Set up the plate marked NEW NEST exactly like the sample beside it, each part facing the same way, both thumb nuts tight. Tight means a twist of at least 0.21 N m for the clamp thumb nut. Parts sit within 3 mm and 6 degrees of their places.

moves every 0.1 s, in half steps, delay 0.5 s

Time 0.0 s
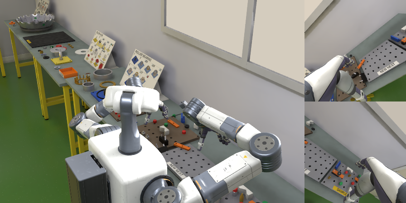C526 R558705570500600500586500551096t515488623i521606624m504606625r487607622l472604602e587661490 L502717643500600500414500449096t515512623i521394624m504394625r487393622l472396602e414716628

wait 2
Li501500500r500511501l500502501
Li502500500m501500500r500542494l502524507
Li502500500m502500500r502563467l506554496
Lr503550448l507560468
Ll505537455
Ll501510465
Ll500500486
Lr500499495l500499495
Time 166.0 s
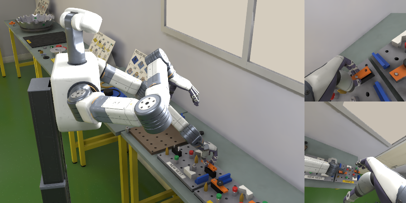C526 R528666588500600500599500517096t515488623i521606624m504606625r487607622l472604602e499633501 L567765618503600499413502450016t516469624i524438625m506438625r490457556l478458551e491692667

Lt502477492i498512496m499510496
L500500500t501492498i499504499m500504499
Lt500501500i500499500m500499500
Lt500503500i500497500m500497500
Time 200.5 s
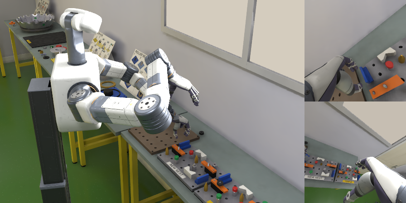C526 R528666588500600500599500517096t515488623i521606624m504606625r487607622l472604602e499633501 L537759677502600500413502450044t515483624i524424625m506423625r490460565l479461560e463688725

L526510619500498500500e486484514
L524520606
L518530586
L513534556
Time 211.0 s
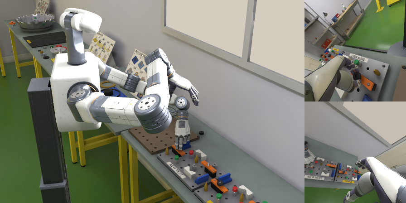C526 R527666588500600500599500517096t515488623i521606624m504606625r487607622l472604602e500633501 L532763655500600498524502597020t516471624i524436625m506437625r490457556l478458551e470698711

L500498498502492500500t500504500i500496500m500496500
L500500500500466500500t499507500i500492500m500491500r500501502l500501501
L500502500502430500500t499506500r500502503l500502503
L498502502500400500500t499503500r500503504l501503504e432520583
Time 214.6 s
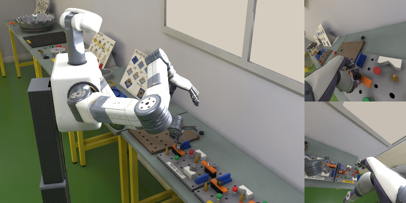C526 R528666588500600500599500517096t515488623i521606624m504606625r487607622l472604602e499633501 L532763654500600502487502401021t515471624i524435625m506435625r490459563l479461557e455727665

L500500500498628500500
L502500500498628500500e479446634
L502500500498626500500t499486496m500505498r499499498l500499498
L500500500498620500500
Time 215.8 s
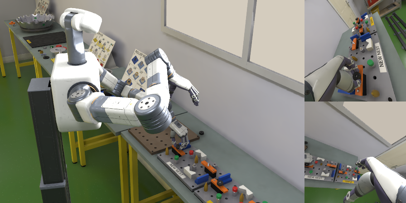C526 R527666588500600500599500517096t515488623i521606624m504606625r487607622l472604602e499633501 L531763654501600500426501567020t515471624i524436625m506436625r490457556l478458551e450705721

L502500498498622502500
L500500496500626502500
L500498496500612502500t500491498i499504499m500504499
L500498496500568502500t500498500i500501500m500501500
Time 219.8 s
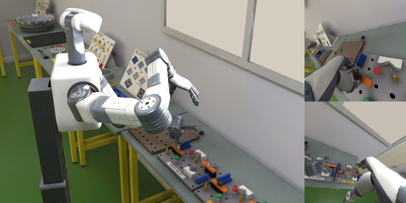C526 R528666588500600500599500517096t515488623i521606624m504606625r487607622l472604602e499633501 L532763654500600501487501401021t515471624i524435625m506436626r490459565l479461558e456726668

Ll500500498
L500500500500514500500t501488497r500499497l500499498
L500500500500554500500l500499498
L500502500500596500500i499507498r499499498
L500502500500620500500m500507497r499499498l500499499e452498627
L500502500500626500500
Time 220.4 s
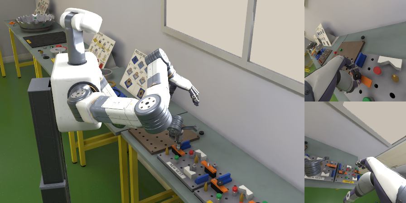C526 R528666588500600500599500517096t515488623i521606624m504606625r487607622l472604602e499633501 L532763654500600501487501401020t515471624i524436625m506436625r490460560l479461554e456727668

L500500500498626500500t501486496i499507498r500499499l500499499
L502500498498626500500t500486496r500499499e471450631
L502500498498626500500
L500500498498626500500
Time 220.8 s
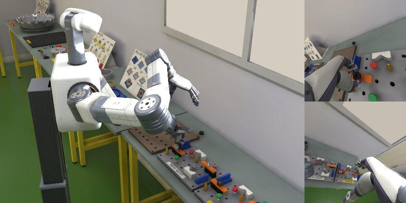C526 R527666588500600500599500517096t515488623i521606624m504606625r487607622l472604602e499633501 L532763654501600502441502420020t515471624i524436625m506436625r490458557l479459552e449728682

L500502498496616500500
L500502498496608500500
L502502498498602500500
L502500498498596500500e555430531
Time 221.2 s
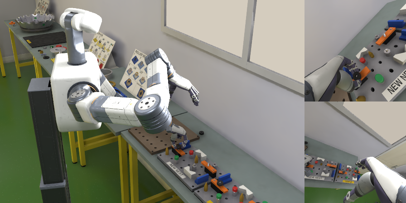C526 R528666588500600500599500517096t515488623i521606624m504606625r487607622l472604602e499633501 L532763654501600501400501490020t515471624i524436625m506436625r490457556l478458551e444719707

L502500500498590502500
L502500500498592502500
L500500498498596500500
L500500498498604500500
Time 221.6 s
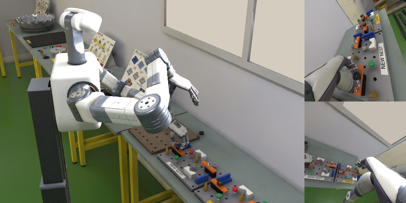C526 R527666588500600500599500517096t515488623i521606624m504606625r487607622l472604602e499633501 L531764654501600500415501553020t514471624i524437625m506436625r490457556l478458551e447708719

L500500496498612500500
L500500496498620502500
L500500496500628500500
L500498496500606502500t501492498i499503499m500503499
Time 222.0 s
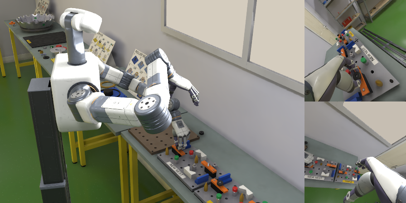C526 R528666588500600500599500517096t515488623i521606624m504606625r487607622l472604602e499633501 L532764655501600499468501595020t515472624i524437625m506437625r490457556l478458551e460697721

L498498496500560502500t500499500i500501500m500501500
L498500498500516502500t499502500i500498500m500498500e514490486
L498500498502492500500t498503500i500496500m500495500
L498500500502466500500t498505499i500493500m500492500r500501502l500501501
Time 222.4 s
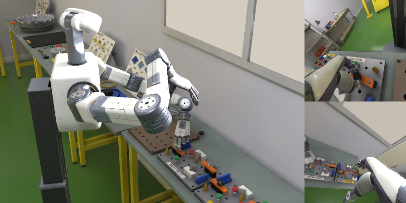C526 R528666588500600500599500517096t515488623i521606624m504606625r487607622l472604602e500633501 L532764654500600498542502591020t515472624i524437625m506437625r490457556l478458551e474696707

L498502500502428500500t499505499i500494500r500501504l500501504
L500502502500394500500t500503500l501502506
L500500502500380500500m500498500r500501506
L498498502500380500500i500499500l500500502e416506578
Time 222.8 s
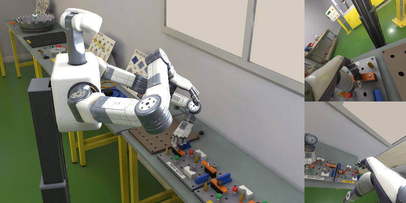C526 R528666588500600500599500517096t515488623i521606624m504606625r487607622l472604602e499633501 L532763654499600498562502578025t516475625i524434625m506435625r490457556l478458551e480693702

L498500502500388500500r500501505l500500502
L498500498498396498500r500500502e431516541
L498502496498400498500r500500502l501501503e424552511
L500500496500402498500l500500501e420578482
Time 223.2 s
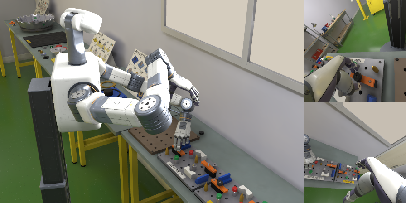C526 R528666588500600500599500517096t515488623i521606624m504606625r487607622l472604602e499633501 L532764654499600499508501600036t515479624i524428625m506428625r490459561l479461556e467697714

L500500500502398498500l500500501
L502498502502392498500
L502498502502386498500
L502498500502382498500
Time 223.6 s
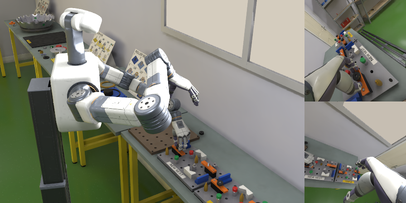C526 R528666588500600500599500517096t515488623i521606624m504606625r487607622l472604602e499633501 L531764654500600499449501586037t515479624i524428625m506428625r490460565l478461558e458698722

L502500500502376498500
L502500500502374498500
L500500500502374500500
L500498500502372500500e541528367
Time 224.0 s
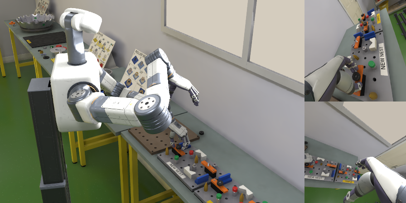C526 R527666588500600500599500517096t515488623i521606624m504606625r487607622l472604602e499633501 L531764654501600499404501526037t515479624i524428625m506428625r490460566l478461559e443715714

L500498500504374502500
L502498500504376502500
L498500498504390502500t500495500i500504500m500504500e560484399
L498500498504432500500
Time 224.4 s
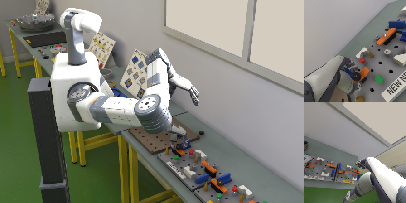C526 R528666588500600500599500517096t515488623i521606624m504606625r487607622l472604602e499633501 L532764654502600499414501449037t515479624i524428625m506428625r490460566l478461559e443728691

L498498502502474500500t500495500i500504500m500504500
Lt500496500i500504500m500504500
Lt500496500i500504500m500504500
Lt500496500i500504500m500504500
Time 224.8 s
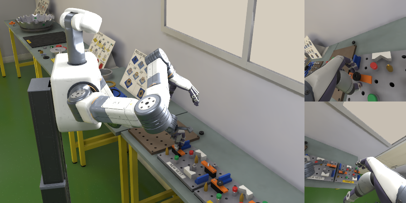C526 R528666588500600500599500517096t515488623i521606624m504606625r487607622l472604602e500633501 L532764654501600500476500403035t515478624i524429625m506428625r490460566l478461559e453728668

Lt500501500i499500500m500504500
Lt500499499i499500500m500499500
Lt500493498i499503499m500502499r500500499l501500499
L500500498500502500500t500489497i500506498m500504498r500500497l501500497
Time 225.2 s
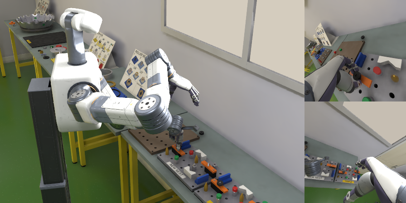C526 R528666588500600500599500517096t515488623i521606624m504606625r487607622l472604602e499633501 L531763654501600501488501401025t515473624i524433625m506433625r490460566l478461559e455727666

L500500500500534500500
L500500500500578500500i499505499r500500497l501500497e466510577
L500500502500612500500t501491498i499505499m500505498r500500497l501499498
L500500500500622500500l501499498
L500500500500626500500t501490498r500500497l500500498e457476635
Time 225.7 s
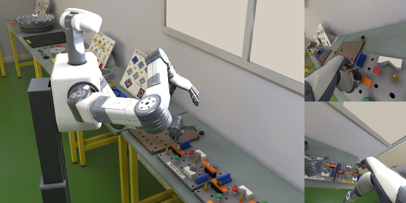C526 R528666588500600500599500517096t515488623i521606624m504606625r487607622l472604602e499633501 L531763654500600501488501401022t515471624i523434625m506435625r490460565l479461559e455727666

L500502500498626500500t501488497i499506499l500500498
L502500500498628500500t501487496m500506498r500499497l500500498
L502500498498626500500l500499498e496430624
L502500498498622500500i499506498r500499498
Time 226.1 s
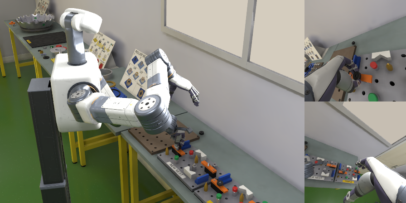C526 R527666588500600500599500517096t515488623i521606624m504606625r487607622l472604602e499633501 L532764654501600501440502420021t515471624i524435625m506435625r490460561l479460555e447728684

L500502498496616500500t502487497l500499499
L500502498496608500500i499506498r499499499l500499499
L500500498496602500500
L502500498498596502500
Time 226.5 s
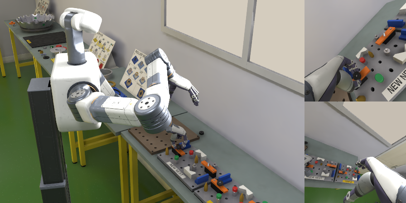C526 R527666588500600500599500517096t515488623i521606624m504606625r487607622l472604602e499633501 L531764654501600501400501490020t515471624i524435625m506435624r490459558l479460553e443719708

L502500498498594502500t502486496m500505499r500499499
L502500498498594500500
L500500496498600500500
L500500496498610500500
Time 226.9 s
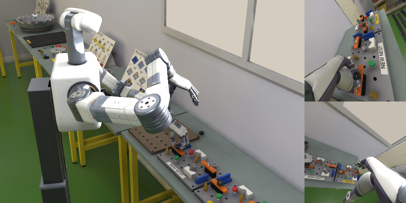C526 R527666588500600500599500517096t515488623i521606624m504606625r487607622l472604602e499633501 L531764654501600500420501561020t515471624i523436625m506436624r490458557l478459551e450704722

L498500496498620502500
L498500496498626502500e596476412
L498500496500616502500t500490498i499504499m500503499
L500500496500574500500t500497500i500501500m500501500
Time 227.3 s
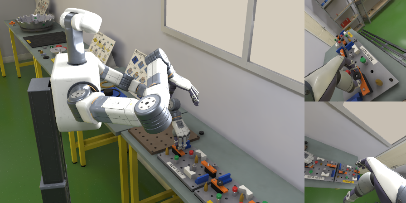C526 R528666588500600500599500517096t515488623i521606624m504606625r487607622l472604602e500633501 L532764655501600499470501596020t516471624i523436625m506436625r490457556l478458551e460699719

L498500496500530502500t500501500i500499500m500499500
L498500498502496502500t499503500i500497500m500496500
L498500500502476500500t499504499i500494500m500493500r500500501
L498502500502438500500t498505499i500494500m500493500r500502503l500501501
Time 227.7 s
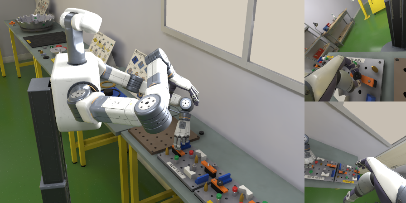C526 R528666588500600500599500517096t515488623i521606624m504606625r487607622l472604602e499633501 L532764654500600498546502589020t516471624i523436625m506436625r490457556l478458551e477695704

L498502502500404500500r500502506l501502505e429520577
L498502502500380500500t499502500r500501504l500502504
L498498504500378500500
L498500502500384500500i500499500r500500502l501502503
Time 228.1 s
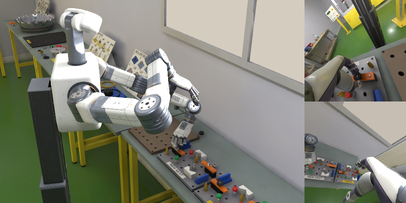C526 R528666588500600500599500517096t515488623i521606624m504606625r487607622l472604602e499633501 L532764654499600498563502578025t517475625i523434625m506435625r490457556l478458551e479695701

L498500498498392498500l501501503e423524541
L500500494498396498500r500500502e418556510
L500500496500396498500r500500502e416576484
L502500500500394498500r500500502l500500501
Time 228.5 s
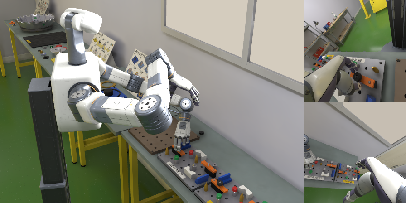C526 R528666588500600500599500517096t515488623i521606624m504606625r487607622l472604602e499633501 L532764654500600499514501599036t515479624i523428625m506428625r490459561l479460555e468698713

L502498502502388498500r500500502l500500501
L502498502502382498500
L502498500502378498500l500499501
L502500500502374498500
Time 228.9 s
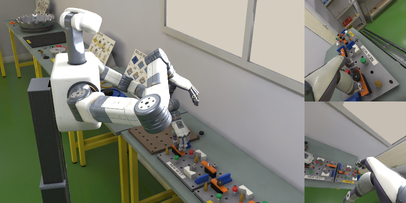C526 R528666588500600500599500517096t515488623i521606624m504606625r487607622l472604602e499633501 L531764654500600498438501579036t515479624i523428625m506428625r490459563l479462558e450707720

L502498500502372498500
L500500500502374500500e523544366
L500498500502374500500e543524371
L500500502504374502500
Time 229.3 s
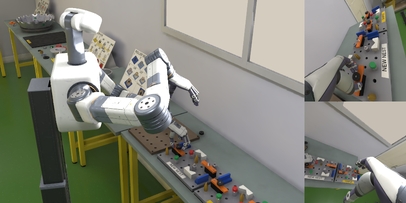C526 R527666588500600500599500517096t515488623i521606624m504606625r487607622l472604602e499633501 L531764654501600499404501527036t515479624i523428625m506428625r490459565l479462559e442717712

L500498502504374502500e560492375
L498498498504390502500t500496500i500504500m500504500e566478409
L498498498504432500500
L498498500502474500500t500496500i500504500m500504500
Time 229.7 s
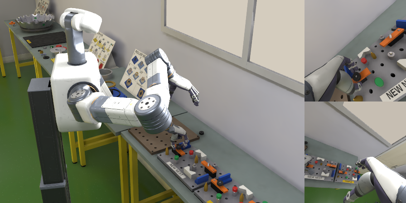C526 R527666588500600500599500517096t515488623i521606624m504606625r487607622l472604602e499633501 L532764654501600499420501440036t515479624i523428625m506428625r490459566l478461559e444730683

L498500502t500496500i500504500m500504500
Li500504500m500504500
Lt500497500i500504500m500505500
Lt499497500i500499500m500505500
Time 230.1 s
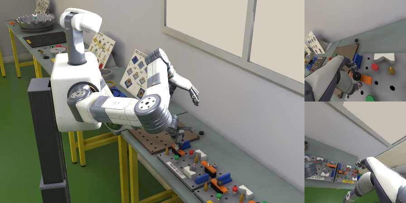C526 R528666588500600500599500517096t515488623i521606624m504606625r487607622l472604602e500633501 L532764654501600500476500403035t515478624i523428625m506429625r490459566l478461559e452729667

Lt500499500i500501500m500501500
Lt500494498i499503499m500503498r500500499l501500499
L500500500500502500500t501489497i499506498m500506497r500500497l501500497
L500500500500534500500t501490498i499505499
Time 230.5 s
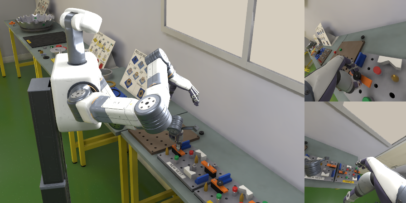C526 R527666588500600500599500517096t515488623i521606624m504606625r487607622l472604602e499633501 L531764654501600501488501401024t516473624i524434625m506434625r490459566l478461559e454727665

L502500500500578500500t501493498i500504499m500505498r500500497l501500497e466510579
L500500500500612500500r500500497l501500498
L500500500500624500500l500500498
L500500500500626500500r500500497l500500498e457478635
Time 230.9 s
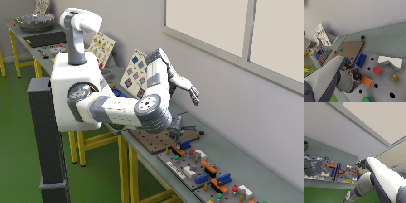C526 R528666588500600500599500517096t515488623i521606624m504606625r487607622l472604602e499633501 L531764654500600501487501401021t515471624i523435625m506435625r490459565l479461558e454727665

L502500500498624500500
L502500498498626500500t500491498i499504499r500499497l500499498
L500500498498626500500t500489497l500499498e496432624
L500500498498622500500i499504499m500505498
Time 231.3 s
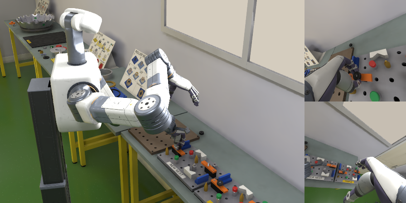C526 R527666588500600500599500517096t515488623i521606624m504606625r487607622l472604602e499633501 L531764654501600501432502427021t516471624i524435625m506436625r490460561l479461555e447729683

L500500498496616500500t502489497r499499498l500499499
L502500498496606500500t502488497i500505499m500506498
L502500498496600500500r500499499l500499499
L500500498498596502500r500499499
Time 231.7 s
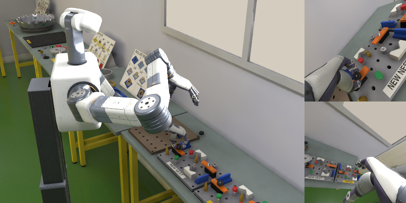C526 R527666588500600500599500517096t515488623i521606624m504606625r487607622l472604602e499633501 L531764654501600501400501501021t515471624i523435625m506436625r490459558l479460552e443719708

L500500498498596502500e558458497
L500500498498596500500
L500500498498602500500
L500500496498614500500
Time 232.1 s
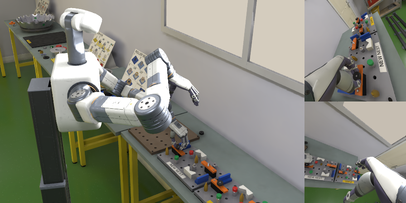C526 R528666588500600500599500517096t515488623i521606624m504606625r487607622l472604602e499633501 L531764654501600500421501561021t515472624i524436625m506436624r490458556l478459551e447708720

L500500496498622502500
L500500496498626500500
L500498496500612500500t500492498i499503499m500503499
L498498498500568500500t500498500i500501500m500501500
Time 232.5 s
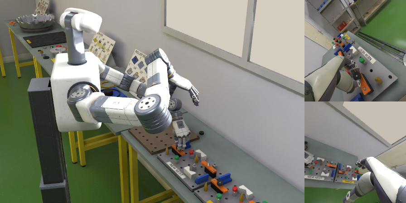C526 R528666588500600500599500517096t515488623i521606624m504606625r487607622l472604602e499633501 L532764655501600499471501596020t516471624i524436625m506436625r490457556l478458551e458699721

L498500498502524502500t499501500i500499500m500498500
L498500500500494500500t499503500i500496500m500496500
L498500500502472500500t499505500i500494500m500493500r500500501l500500501e486502524
L500502500500436500500t499505500i500494500m500494500r500500503l500501504
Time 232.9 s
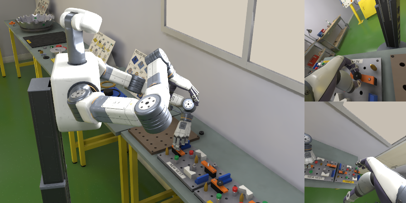C526 R528666588500600500599500517096t515488623i521606624m504606625r487607622l472604602e500633501 L532764654500600498548502588021t516472624i524436625m506437624r490457556l478458551e473697707

L500502502502400500500t499504500m500496500r500503505l500501503
L500502504500380500500t499501500r500502506l501502505e410520588
L498498504500378500500r500501503l500500503
L498500500498384498500r500500502l500500503e417514562
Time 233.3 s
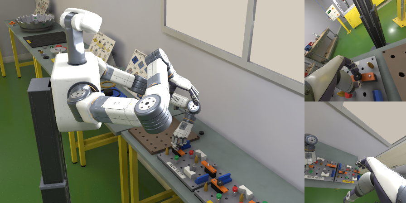C526 R528666588500600500599500517096t515488623i521606624m504606625r487607622l472604602e499633501 L531764654499600498559502581029t516476624i524432625m506432625r490457556l478458551e478696702

L500500498500394498500r500500502l500500502e419532534
L500500498500402498500
L502500500500402498500r500500502e440540503
L502498500500402498500r500500502l501500501
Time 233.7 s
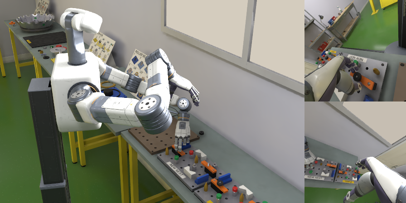C526 R528666588500600500599500517096t515488623i521606624m504606625r487607622l472604602e499633501 L532764654499600499493501600036t515479624i524428625m506428625r490460562l478460556e464699716

L500500500500396498500r500500502
L500498500502392498500
L502500500502384498500l500501501
L504498500502378498500
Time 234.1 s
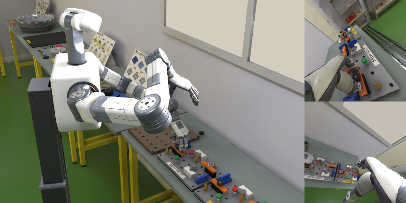C526 R528666588500600500599500517096t515488623i521606624m504606625r487607622l472604602e499633501 L531764654500600499432501574036t515479624i524428625m506428625r490460564l478460558e451704721

L502500500502376498500
L500498500502374500500
L500500500504374500500
L500500500504374502500e547520363
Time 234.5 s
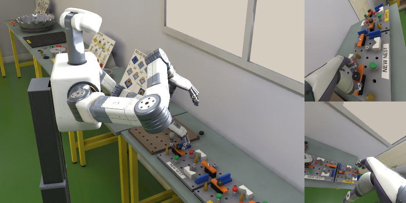C526 R527666588500600500599500517096t515488623i521606624m504606625r487607622l472604602e499633501 L531764654501600499403501523036t515479624i524428625m506428625r490460566l479460559e444713716

L498500498504374502500
L500498498504380502500t500496500i500504500m500504500e562486387
L498498498504418502500t500495500
L500498500502464502500i500504500m500504500
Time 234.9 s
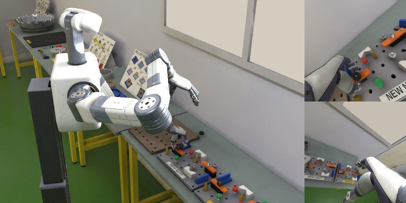C526 R528666588500600500599500517096t515488623i521606624m504606625r487607622l472604602e500633501 L532764654502600499422501437036t515479624i524428625m506428625r490460566l478461560e444728687

L498500502t500496500i500504500m500504500
Lt500496500i500504500m500504500
Li500504500m500499500
Lt500499500i499500500m499500500
